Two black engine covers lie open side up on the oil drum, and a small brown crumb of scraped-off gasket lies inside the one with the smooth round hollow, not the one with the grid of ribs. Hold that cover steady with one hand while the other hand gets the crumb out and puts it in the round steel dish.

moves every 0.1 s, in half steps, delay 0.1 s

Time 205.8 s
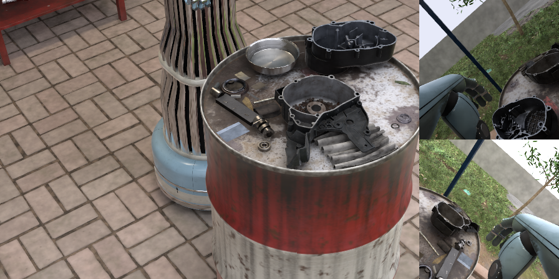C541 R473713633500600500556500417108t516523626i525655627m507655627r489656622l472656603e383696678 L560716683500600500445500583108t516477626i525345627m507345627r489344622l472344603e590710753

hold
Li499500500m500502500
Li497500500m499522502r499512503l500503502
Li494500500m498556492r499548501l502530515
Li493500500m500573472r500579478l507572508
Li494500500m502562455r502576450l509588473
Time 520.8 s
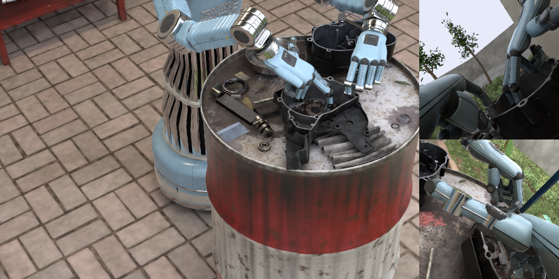C541 R537770596479596517594525476108t623540541i526669621m506672625r491559563l479558556e463748642 L571767592483595474526529592000t519423626i524406625m507431582r491437572l479439563e568754705

R499500501
R499504501
R499506501
R500504503
R500504503
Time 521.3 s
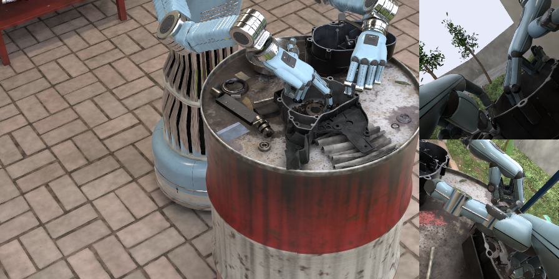C541 R536771596479596517594525476108t623540541i526669621m506672625r491559563l479558556e463749642 L571767592483595474526529592000t519423626i524406625m507431582r491437572l479439563e568754705

R499506501m500499499
Rm500498499
Rm500497500
Rm500497502
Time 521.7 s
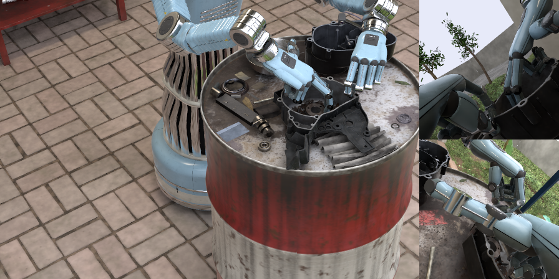C541 R536772596479596517594524476108t623540541i526669621m506672624r491559563l479558556e463749642 L571767592483595474526529592000t519423626i524406625m507431582r491437572l479439563e568754705

Rm500497503
Rm500496505
Rm500496505
Rm500496505
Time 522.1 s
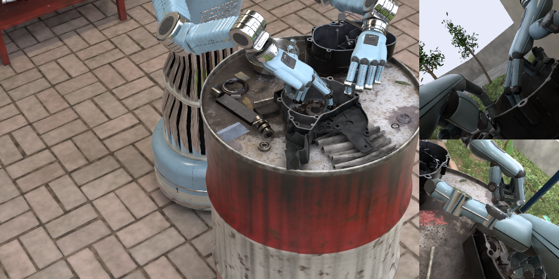C541 R537771596480596517594524476108t623540541i526669621m506672626r491559563l479558556e463749642 L571767592483595474526529592000t519423626i524406625m507431582r491437572l479439563e568754705

hold
R499504501500500503500m501496501
R498506504m501498498
Rm501502496
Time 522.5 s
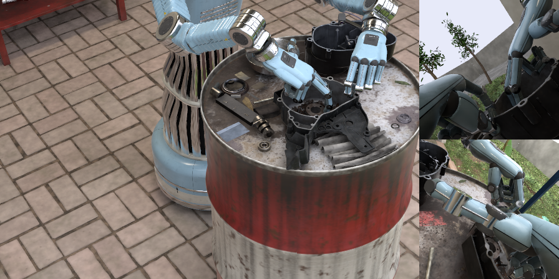C541 R537772596480597516594524475108t623540541i526669621m506672626r491559563l479558556e462749642 L571767592483595474526529592000t519423626i524406625m507431582r491437572l479439563e568754705

R498504504m501502495
R501502504m501501497
R503500506m500498500
Rm500496504
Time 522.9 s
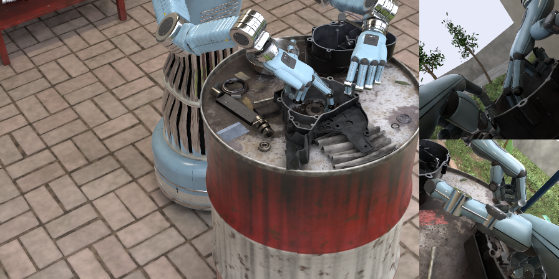C541 R537772597479596517594525475108t623540541i526669621m507674622r491559563l479558556e462750642 L571767592483595474526529592000t519423626i524406625m507431582r491437572l479439563e568754705

R500498503m499496505
Rm499496505
Rm499496505
Rm499495505
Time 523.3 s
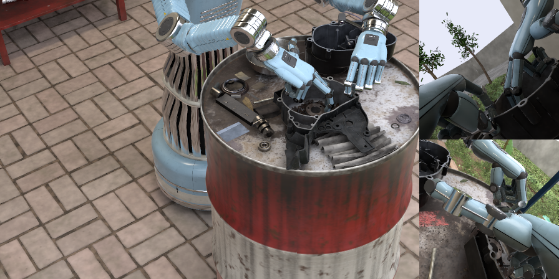C541 R537772597480596516594524476108t623540541i526669621m506673626r491559563l479558556e462750642 L571767592483595474526529592000t519423626i524406625m507431582r491437572l479439563e568754705

hold
Rm500494503
Rm501495500
Rm501498498
Rm502500497
hold
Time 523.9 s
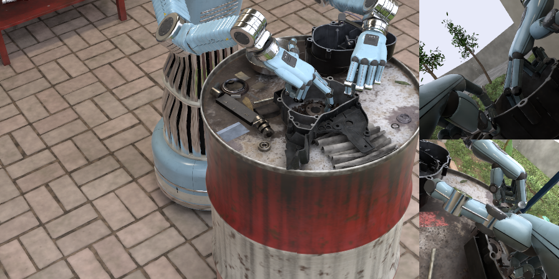C541 R537772597480596517594524476108t623540541i526669621m507672624r491559563l479558556e462750642 L571767592483595474526529592000t519423626i524406625m507431582r491437572l479439563e568754705

Rm501499500
Rm500497502
Rm499496504
Rm498496505
R499500501m497496505
Rm497495505
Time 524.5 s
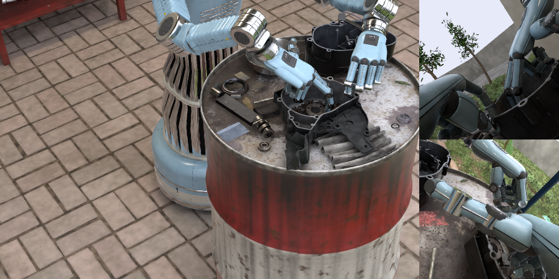C541 R537772597479596517594524476108t623540541i526669621m506673625r491559563l479558556e462750642 L571767592483595474526529592000t519423626i524406625m507431582r491437572l479439563e568754705

hold
Rm499494502
Rm500497500
Rm501500497
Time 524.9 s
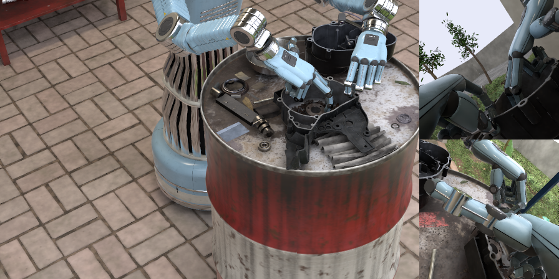C541 R537771597480597516594524476108t623540541i526669621m505672626r491559563l479558556e462750642 L571767592483595474526529592000t519423626i524406625m507431582r491437572l479439563e568754705

Rm502501496
Rm503500497
Rm502499499
Rm501497502
Rm499496505
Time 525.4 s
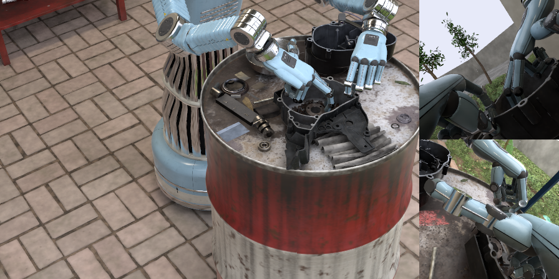C541 R537772597479596517594525476108t623540541i526669621m508673622r491559563l479558556e462750642 L571767592483595474526529592000t519423626i524406625m507431582r491437572l479439563e568754705

Rm497496505
Rm495496505
Rm495495505
hold
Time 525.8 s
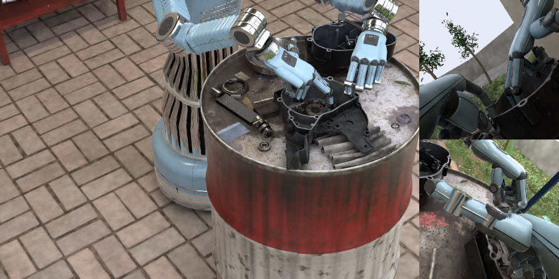C541 R537771597480597516594524476108t623540541i526669621m504672627r491559563l479558556e462750642 L571767592483595474526529592000t519423626i524406625m507431582r491437572l479439563e568754705

Rm497495503
Rm499495500
Rm501499498
Rm503501496
Rm504501497
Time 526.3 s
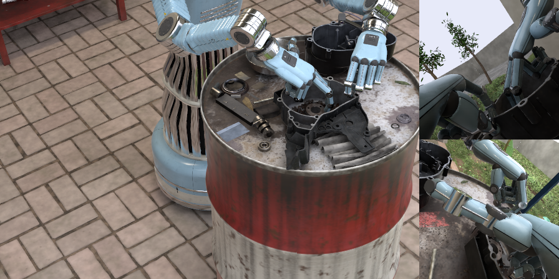C541 R537772597479596517594524476108t623540541i526669621m507673624r491559563l479558556e462750642 L571767592483595474526529592000t519423626i524406625m507431582r491437572l479439563e568754705

hold
Rm502499501
Rm499497504
Rm497496505
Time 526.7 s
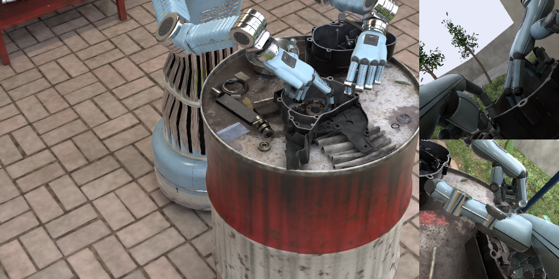C541 R537772597479596517594525476108t623540541i526669621m509673623r491559563l479558556e462750642 L571767592483595474526529592000t519423626i524406625m507431582r491437572l479439563e568754705

Rm494496505
R499502499m494495505
R496502496m494495504
R495504494m496494503
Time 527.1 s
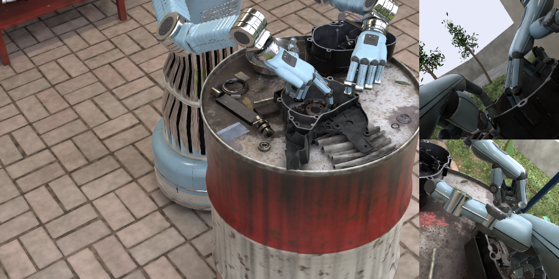C541 R537772597480597516594524476108t623540541i526669621m503673627r491559563l479558556e462749642 L571767592483595474526529592000t519423626i524406625m507431582r491437572l479439563e568754705

Rm500494501
R496502498m505497499
R496502496m508499498
R496500496m508499498
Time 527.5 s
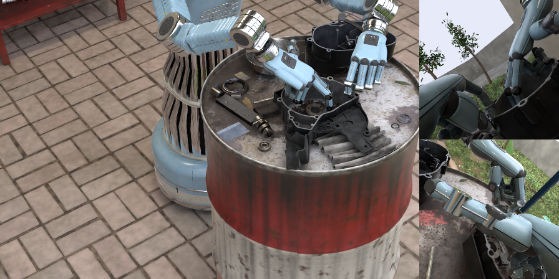C541 R536772596479596517594524476108t623540541i526669621m505673625r491559563l479558556e463749642 L571767592483595474526529592000t519423626i524406625m507431582r491437572l479439563e568754705

Rm508498499
R497500500m505497500
Rm500496503
Rm494496505
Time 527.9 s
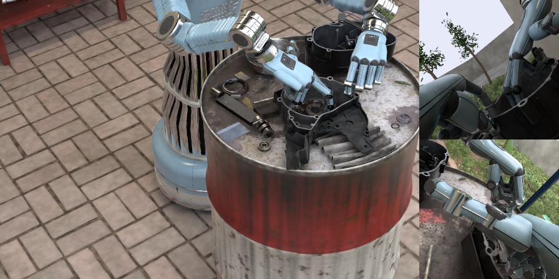C541 R536772595479596517594525475108t623540541i526669621m512672623r491559563l479558556e463749642 L571767592483595474526529592000t519423626i524406625m507431582r491437572l479439563e568754705

Rm492496505
Rm492496505
Rm492496504
Rm496495503
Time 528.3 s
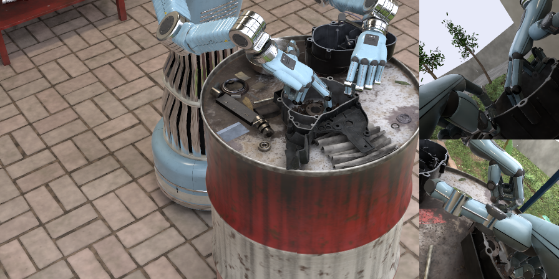C541 R536772595479596517594524476108t623540541i526669621m502672627r491559563l479558556e463749642 L571767592483595474526529592000t519423626i524406625m507431582r491437572l479439563e568754705

Rm501496501
Rm508499498
Rm508501496
Rm508502496
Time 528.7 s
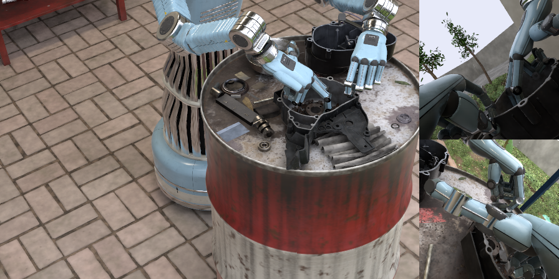C541 R536772595479596517594525475108t623540541i526669621m505673625r491559563l479558556e463749642 L571767592483595474526529592000t519423626i524406625m507431582r491437572l479439563e568754705

Rm508500497
Rm506498500
Rm501496503
Rm495496505
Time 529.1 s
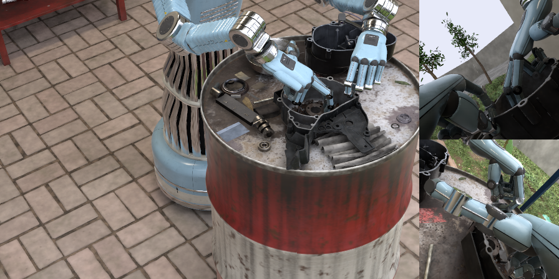C541 R536772595479596517594525475108t623540541i526669621m512673622r491559563l479558556e463749642 L571767592483595474526529592000t519423626i524406625m507431582r491437572l479439563e568754705

Rm492496505
Rm492496505
Rm492495505
hold
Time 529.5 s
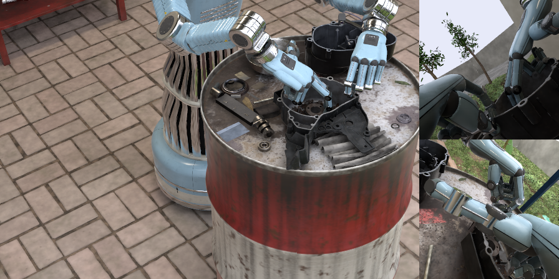C541 R536772595479596517594524476108t623540541i526669621m503672627r491559563l479558556e463749642 L571767592483595474526529592000t519423626i524406625m507431582r491437572l479439563e568754705

Rm499495502
Rm506497499
Rm508501497
R500498503m508502495
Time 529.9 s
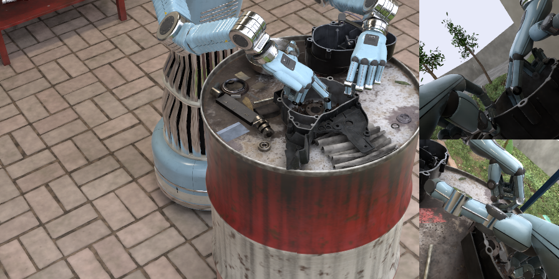C541 R536773595479596517594525475108t623540541i526669621m504672625r491559563l479558556e463749642 L571767592483595475526529592000t519423626i524406625m507431582r491437572l479439563e568754705

Rm508501496
Rm507499498
Rm503497502
Rm497496505
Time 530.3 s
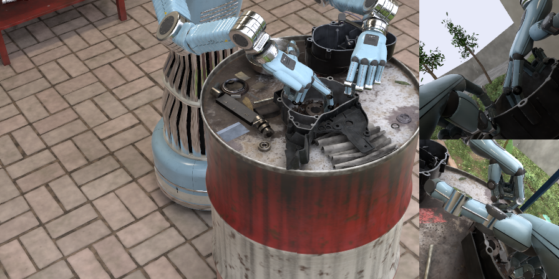C541 R536772595479596517594525475108t623540541i526669621m512673622r491559563l479558556e463749642 L571767592483595474526529592000t519423626i524406625m507431582r491437572l479439563e568754705

Rm492496505
Rm492496505
Rm492496505
Rm494495504
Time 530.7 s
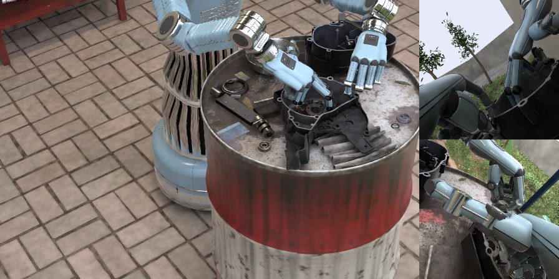C541 R536772595479596517594524476108t623540541i526669621m503672626r491559563l479558556e463749642 L571767592483595474526529592000t519423626i524406625m507431582r491437572l479439563e568754705

Rm498495503
Rm504496500
Rm508499498
Rm508502496
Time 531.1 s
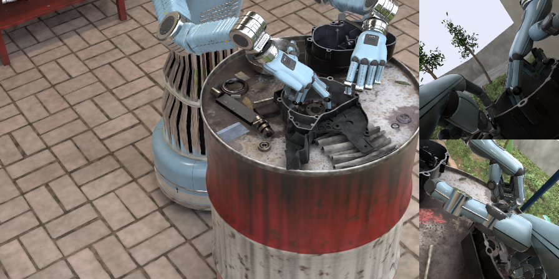C541 R536772595479596517594525475108t623540541i526669621m503671626r491559563l479558556e463749642 L571767592483595474526529592000t519423626i524406625m507431582r491437572l479439563e568754705

Rm508501496
Rm508500497
Rm504498500
Rm499496504
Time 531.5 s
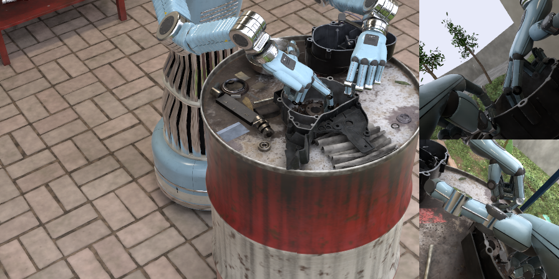C541 R536772595479596517594525475108t623540541i526669621m512673622r491559563l479558556e463749642 L571767592483595474526529592000t519423626i524406625m507431582r491437572l479439563e568754705

R500496503m494496505
R501496504m492496505
Rm492496505
Rm492496505
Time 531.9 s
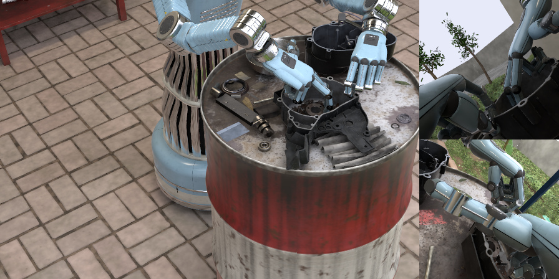C541 R536772596479596517594524476108t623540541i526669621m504672626r491559563l479558556e463749642 L571767592483595474526529592000t519423626i524406625m507431582r491437572l479439563e568754705

Rm496496503
Rm501497501
Rm508499498
Rm508502496
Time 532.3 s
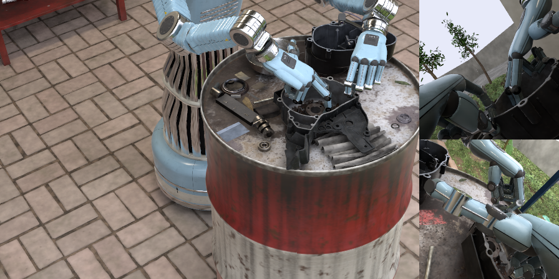C541 R536772596479596517594525475108t623540541i526669621m502672627r491559563l479558556e463749642 L571767592483595474526529592000t519423626i524406625m507431582r491437572l479439563e568754705

Rm508503495
Rm508501496
R499496501m505499498
Rm499498502
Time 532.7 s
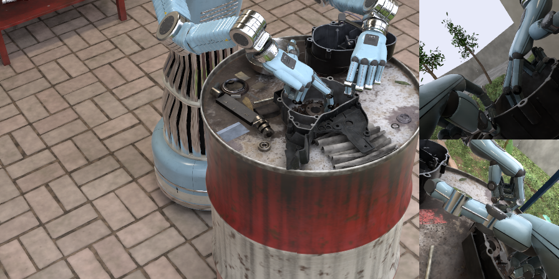C541 R536772596479596517594525476108t623540541i526669621m512673621r491559563l479558556e463749642 L571767592483595474526529592000t519423626i524406625m507431582r491437572l479439563e568754705

Rm495499503
Rm495499503
Rm495499502
Rm495498503
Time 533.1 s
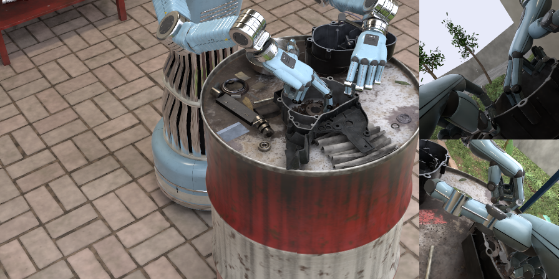C541 R536771596479596517594525476108t623540541i526669621m506673625r491559563l479558556e463749642 L571767592483595474526529592000t519423626i524406625m507431582r491437572l479439563e568754705

Rm495497504
Rm497496504
Rm500496502
R500498500m504496500
Rm508499498
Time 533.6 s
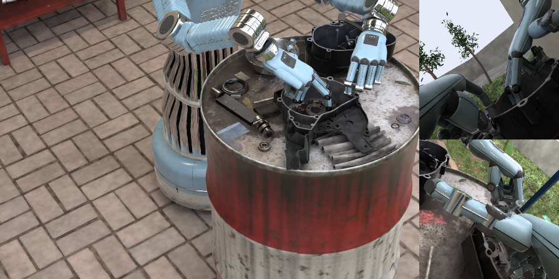C541 R536771596479596517594524476108t623540541i526669621m504671627r491559563l479558556e463748642 L571767592483595474526529592000t519423626i524406625m507431582r491437572l479439563e568754705

Rm508500497
Rm507502496
Rm503504497
Rm497502499
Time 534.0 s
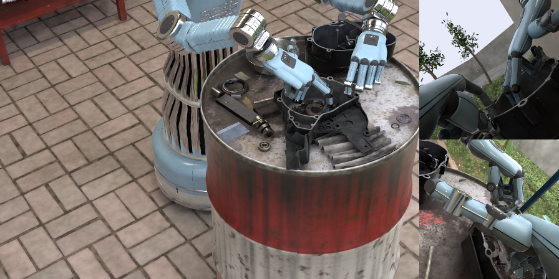C541 R536771596479596517594525476108t623540541i526669621m512671623r491559563l479558556e463748642 L571767592483595474526529592000t519423626i524406625m507431582r491437572l479439563e568754705

Rm495501502
R500492500m495499502
R503462497
R506428492m499499501
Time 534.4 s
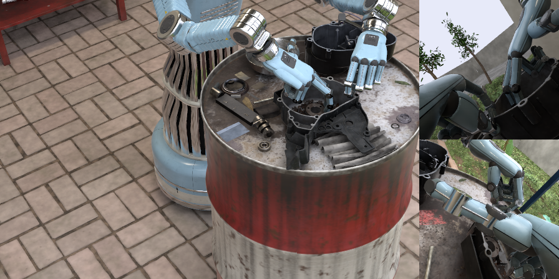C541 R536770595479596517594525476108t623540541i526669621m507673624r491559563l479558556e465746642 L571767592483595474526529592000t519423626i524406625m507431582r491437572l479439563e568754705

R505420488
R502432487500502500500
R504458496500514503500
R510482505498528507500
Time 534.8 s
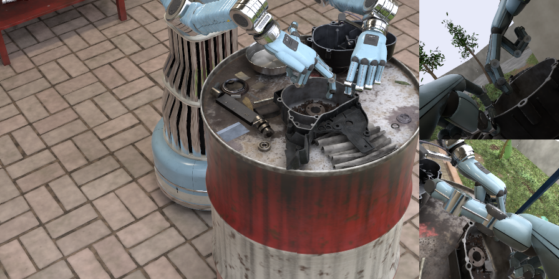C541 R537754593479596518593525474108t623540541i526669621m507672625r491559563l479558556e471732645 L571767592483595474526529592000t519423626i524406625m507431582r491437572l479439563e568754705

R512496508498534507500
R514496509498534507500
R512494511500532506500
R512494511500532506500e499496501
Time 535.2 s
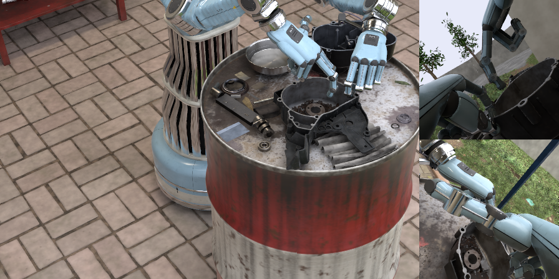C541 R540753595479595522582530452108t623540541i526669621m506672625r491559563l479558556e470735644 L571767592483595474526529592000t519423626i524406625m507431582r491437572l479439563e568754705

R514496509498532507500
R514494509498532507500
R512494511500532506500
R509494510500530506500
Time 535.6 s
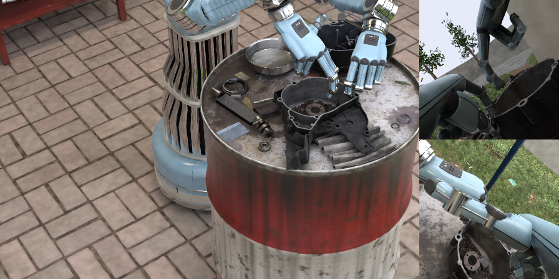C541 R543752597480594527566533433108t623540541i526669621m506672625r491559563l479558556e473733645 L571767592483595474526529592000t519423626i524406625m507431582r491437572l479439563e568754705

R507498507500518503500
hold
R500500500
R500498500500500500500
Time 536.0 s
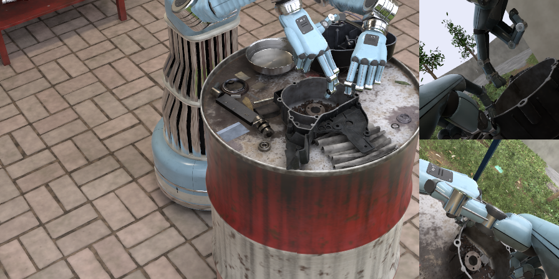C541 R544752598482594529557534426108t623540541i526669621m506672625r491559563l479558556e474732646 L571767592483595474526529592000t519423626i524406625m507431582r491437572l479439563e568754705

hold
hold
L501500501
L501502501
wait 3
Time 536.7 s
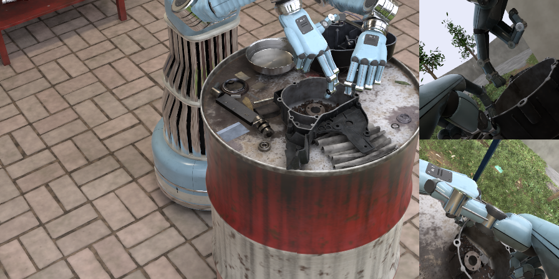C541 R544752598482594529557534425108t623540541i526669621m506672625r491559563l479558556e474732646 L571767592483595474526530592000t519423626i524406625m507431582r491437572l479439563e568754705

hold
L499500501
hold
hold
